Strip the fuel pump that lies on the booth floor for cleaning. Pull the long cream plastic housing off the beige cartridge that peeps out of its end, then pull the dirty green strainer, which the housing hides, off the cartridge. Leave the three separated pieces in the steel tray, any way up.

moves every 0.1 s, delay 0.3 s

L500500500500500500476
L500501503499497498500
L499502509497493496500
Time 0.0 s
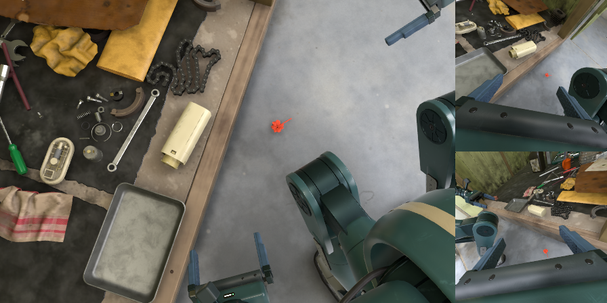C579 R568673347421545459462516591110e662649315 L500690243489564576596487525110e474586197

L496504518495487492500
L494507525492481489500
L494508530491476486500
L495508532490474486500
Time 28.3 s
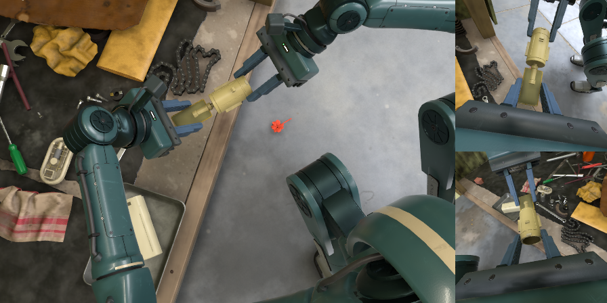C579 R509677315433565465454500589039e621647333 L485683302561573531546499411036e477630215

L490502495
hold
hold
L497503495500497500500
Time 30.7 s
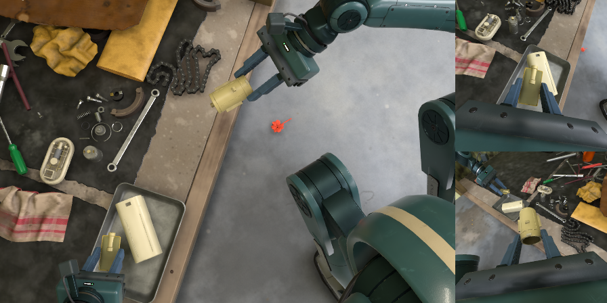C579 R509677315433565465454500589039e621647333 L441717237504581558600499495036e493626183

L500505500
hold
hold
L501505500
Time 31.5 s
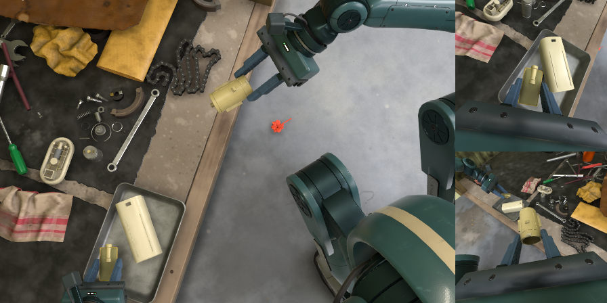C579 R509677315433565465454500589039e621647333 L438728232499582557600500502036e495635188

L500520500
L499515500
L500511500
L500506500
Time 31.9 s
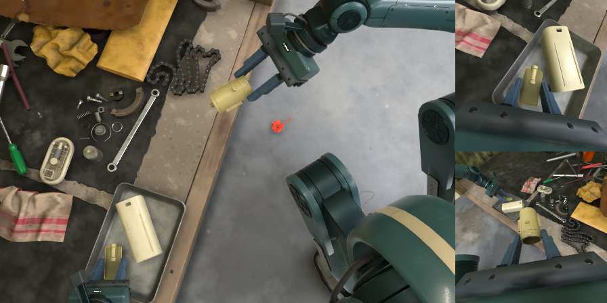C579 R509677315433565465454500589039e621647333 L439737232499582558600500502036e495642196

L500502499499499500514
L500500500500499500508
hold
L500500500500500500500
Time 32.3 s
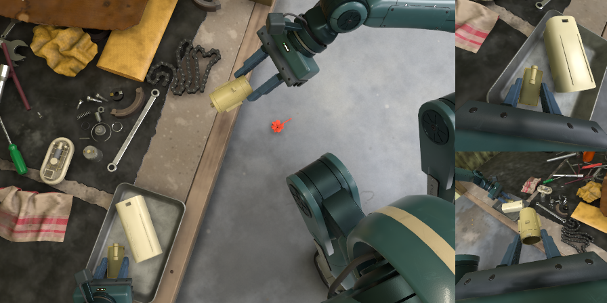C579 R509677315433565465454500589039e621647333 L439741233499582558600500502036e494645202

hold
hold
hold
L500492500
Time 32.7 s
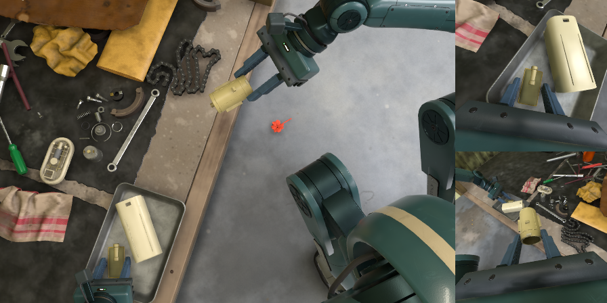C579 R509677315433565465454500589039e621647333 L439742233499582557600500503044e494645202

L501481500e501484475
L501467501e500472464
L503457503501501500527e499464461
L508451511502505499500
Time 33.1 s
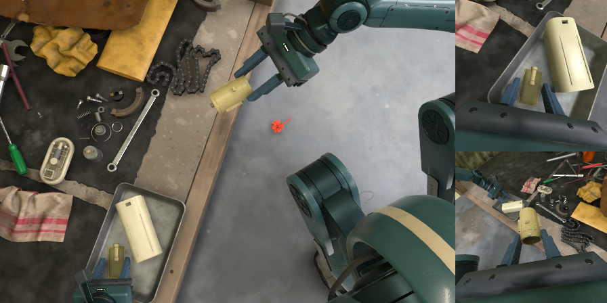C579 R509677315433565465454500589039e621647333 L439739232499582557600500503044e495644200

L514451521503509498500
L520457532504514497500
L524465539505518497500
L526468542505520497500
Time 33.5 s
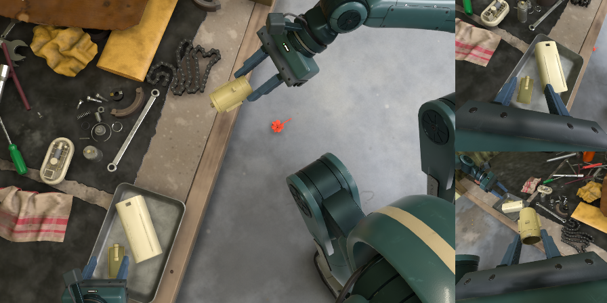C579 R509677315433565465454500589039e621647333 L440724234500582558600500500057e494630185

L527469542505520497500
L526469541505519497500e484487510
L526469541505519497500
L526469540505519497500
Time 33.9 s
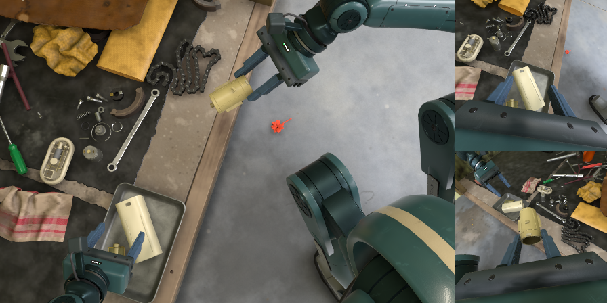C579 R509677315433565465454500589039e621647333 L449708249517578560597497477071e490620183

L526469539505519497500
L525468539505519497500
L525468539505519497500
L525468539505519497500
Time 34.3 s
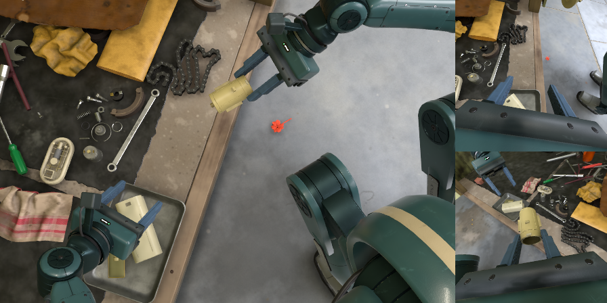C579 R509677315433565465454500589039e621647333 L462694268539572558585495448071e484616188

L524469538505518497500
L525469538505518497500
L526472538505518498500
L529480536505514498500
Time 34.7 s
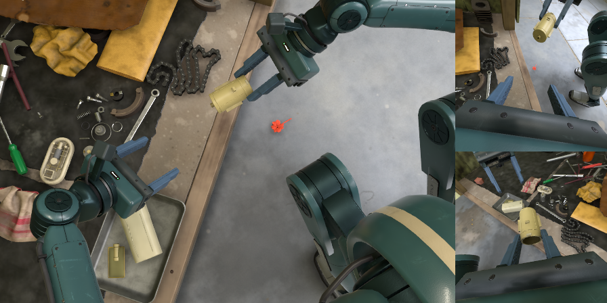C579 R509677315433565465454500589039e621647333 L471682282555567550570496429071e477615197

L532489532503510498500
L528497523502505499500
L521502514
L511503506
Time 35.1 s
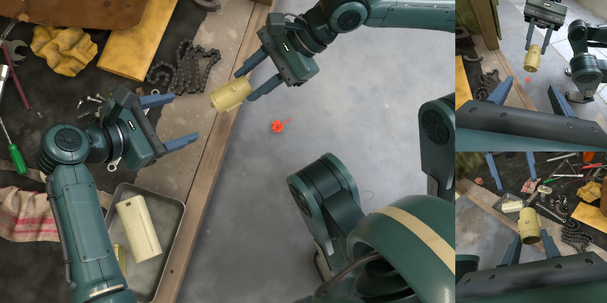C579 R509677315433565465454500589039e621647333 L485671300570561538549499413071e475624209

hold
hold
L505504504
L512510508
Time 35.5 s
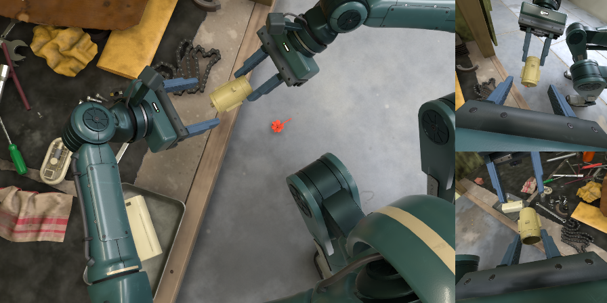C579 R509677315433565465454500589039e621647333 L492671305571560536546500411071e476629214

L519516511
L521519512
L519517511
L514512508
L508506504
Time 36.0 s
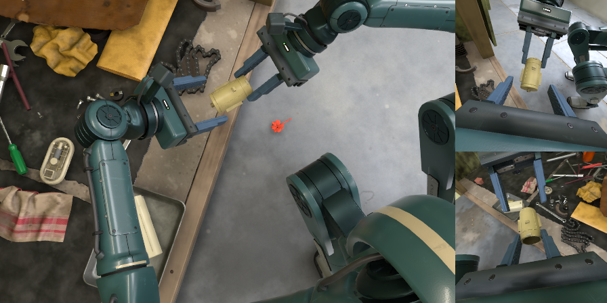C579 R509677315433565465454500589039e621647333 L497675308571560537546500411071e478632216

hold
hold
L499500500500500500460
L499500500500500500460
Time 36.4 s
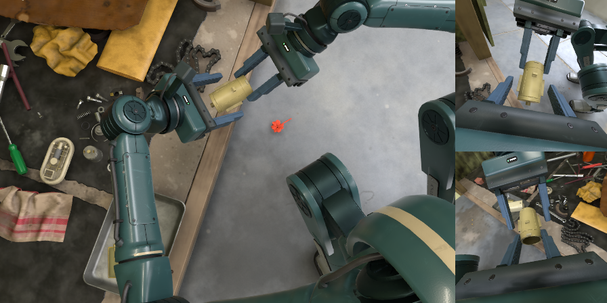C579 R509677315433565465454500589039e621647333 L503680311571560537546500411071e480636218

L500500500500500500460
L500500500500500500460
L500500500500500500460
L500500500500500500490
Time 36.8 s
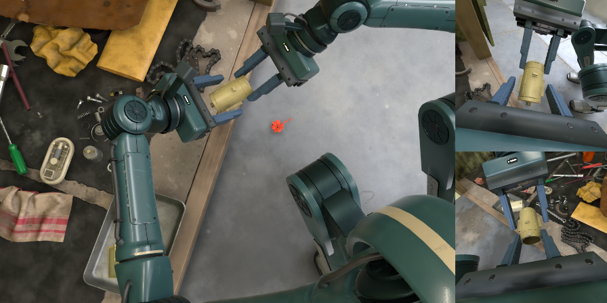C579 R509677315433565465454500589039e621647333 L503680311571560537546500411058e480636218

L500500500500500500490
L500500500500500500490
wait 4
R500500500500500500521
hold
hold
hold
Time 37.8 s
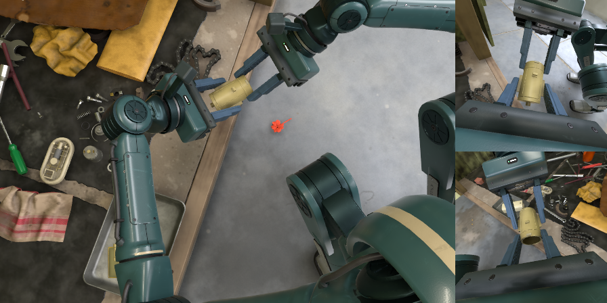C579 R509677315433565465454500589039e621647333 L503680311571560537546500411049e480636218

hold
hold
R504499502500500500525 L496500498
R510497506 L490501494
R520494512 L482504487498500502500
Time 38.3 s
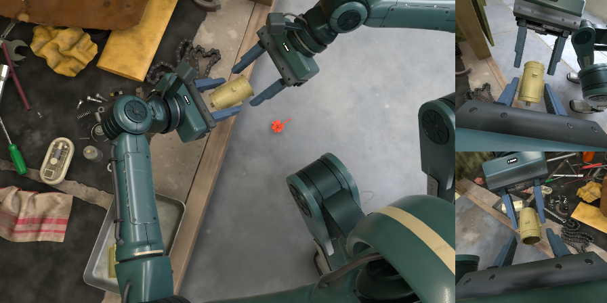C579 R509677315433565465454500589060e621647333 L503680311571560537546500411049e480636218

R531492518 L474508479496499505500
R538491521 L472512470492498509500
R540490521e539495514 L474516462487496515500
R535491519 L477518458484496519500
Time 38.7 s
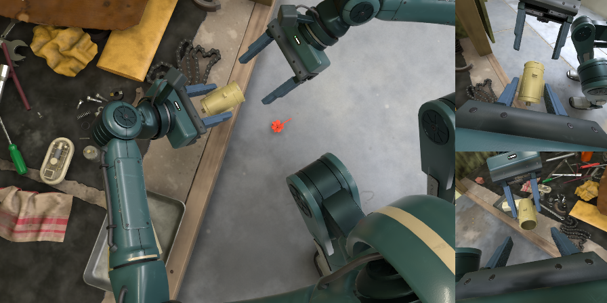C579 R515675318432565465454500589083e625648335 L498681307570562536546499411049e479635217

R525493514 L479517457483496520500
R515496508 L479517456483495519500
R506498503 L478517456483495519500
L478516456483495519500
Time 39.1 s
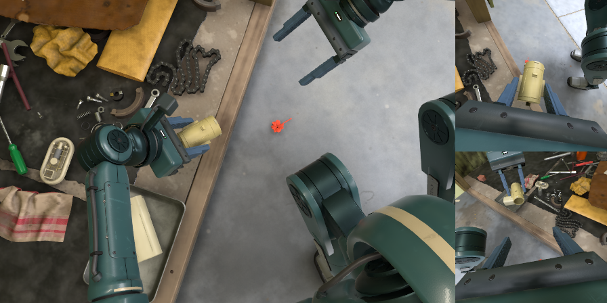C579 R531672326432565465454500589085e640646340 L486688291552582526551494414049e476624208

L478516455483495520500
R500500500 L478515455483495520500
L478514455483495520500
L477513454483495520500
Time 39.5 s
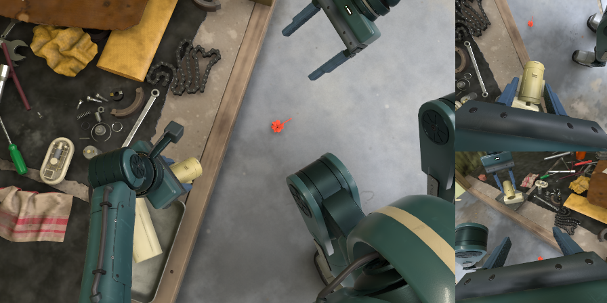C579 R533671327433565465454500589085e644646340 L477695273524597507560490420049e473609203

L477513455483495520500
L478513455483495519500
L479512455483495520500
L478512455483495520500
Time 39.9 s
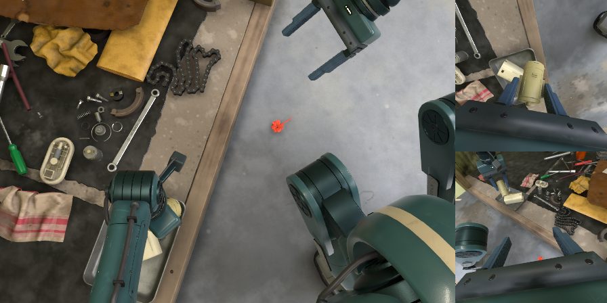C579 R533671327433565465454500589085e644646340 L468700256499599487567491426049e472603201

L478513455482495520500
L481517459484496518500
L485524466487497515500
L489526476491497510500
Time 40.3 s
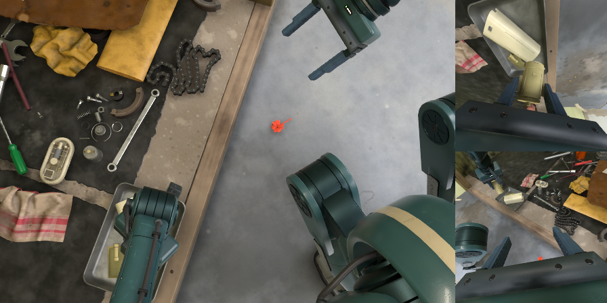C579 R533671327433565465454500589085e644646340 L457705235470586460575496434049e473607200

L495523488495498505500
L498515496
L500508500
hold
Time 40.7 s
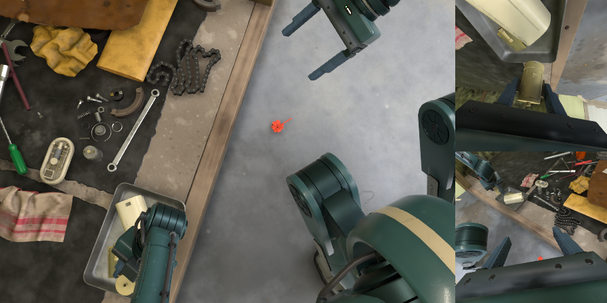C579 R533671327433565465454500589085e644646340 L451714223457572446578500437049e477620200

hold
L500500500
L499503500
L497508500
L496515500
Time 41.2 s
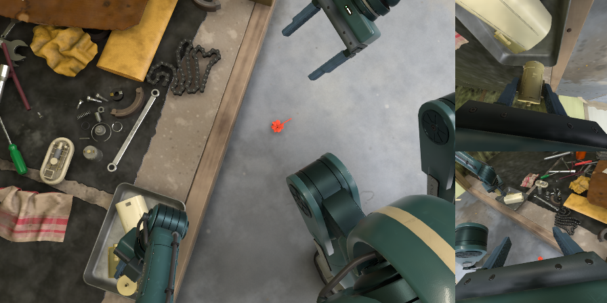C579 R533671327433565465454500589085e644646340 L451718222456571445578500438049e479624201

L497522500
L499525500
L499523501500500501500
L499518501
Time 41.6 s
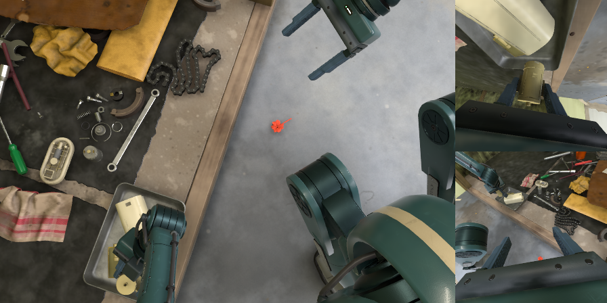C579 R533671327433565465454500589085e644646340 L450722222456571444578500438049e480627201

L500514500
L500508500
hold
L500501500501500500514
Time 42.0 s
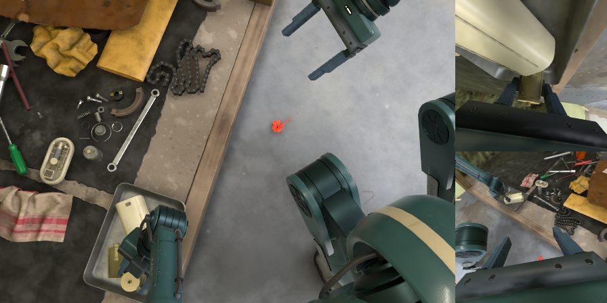C579 R533671327433565465454500589085e644646340 L450730222456570444578500438049e484635204

L500501500501500500511
hold
hold
hold
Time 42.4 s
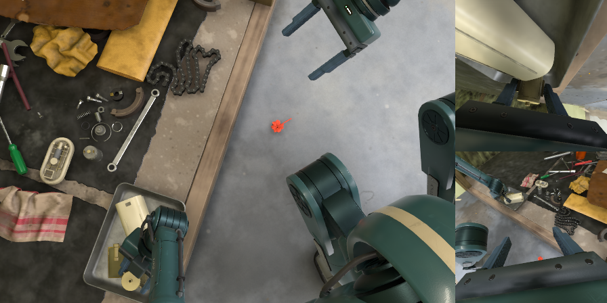C579 R533671327433565465454500589085e644646340 L450733222456571445578500438056e485636205

hold
L502494503
L505487506e494491499
L509479511
L512472514500500500534
L514466517
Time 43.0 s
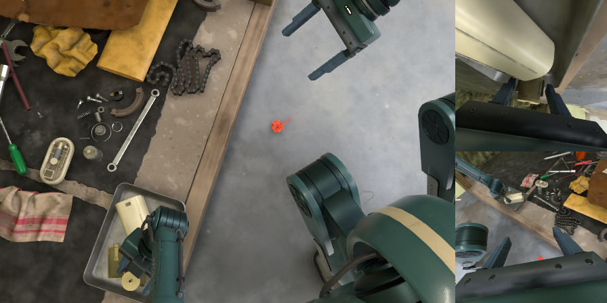C579 R533671327433565465454500589085e644646340 L450732223456571445578500438060e485636204

L515461520
L517459521
L516460520499500500500
L515463518
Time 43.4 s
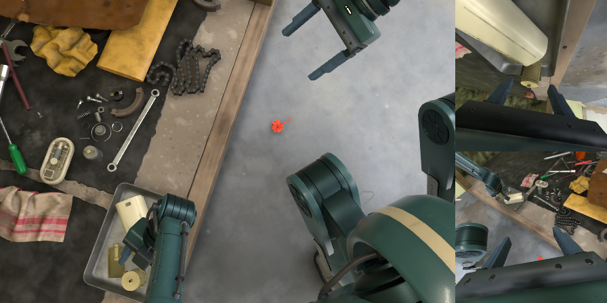C579 R533671327433565465454500589085e644646340 L454723227456571445578501437070e481630203

L513467517
L510475512
L506484508
L503492504
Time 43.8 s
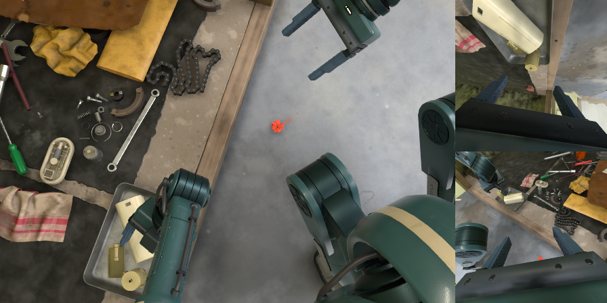C579 R533671327433565465454500589085e644646340 L461706236455571445578500437094e478625203

hold
hold
hold
hold
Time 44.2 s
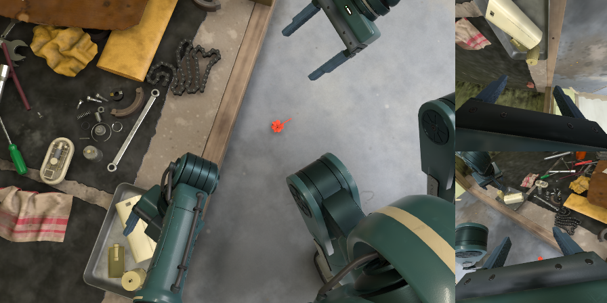C579 R533671327433565465454500589085e644646340 L464696241456571445578500438094e477624204

hold
hold
hold
hold
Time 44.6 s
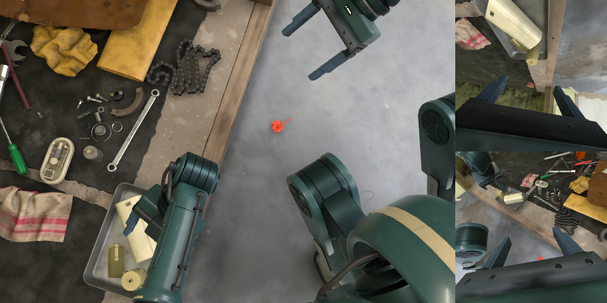C579 R533671327433565465454500589085e644646340 L464696241456571445578500438094e478624204

hold
hold
hold
hold
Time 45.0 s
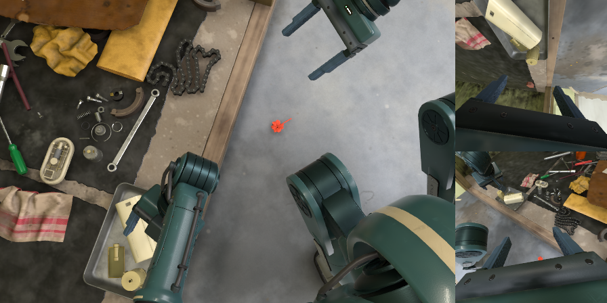C579 R533671327433565465454500589085e644646340 L464696241456570445578500438094e478624204

done
